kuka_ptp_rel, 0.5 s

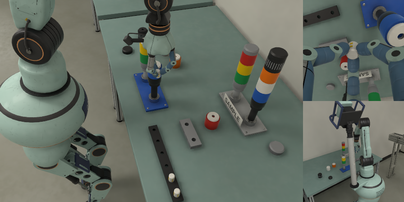R joints 23 0 124 3 48 -70, 323 -135 224, 0 -1 -100, 70 71 0, 11, tips 0 -15 144, 11 6 143, -10 6 143. Torso joints 282. Base. Camera 133 -787 804, 17 66 -73, 97 -24 1

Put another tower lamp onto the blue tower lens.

PTP_REL {A1 -11.50, A2 -3.11, A3 1.04, A4 -1.95, A5 1.58, A6 12.74}
GRIP(19.9)
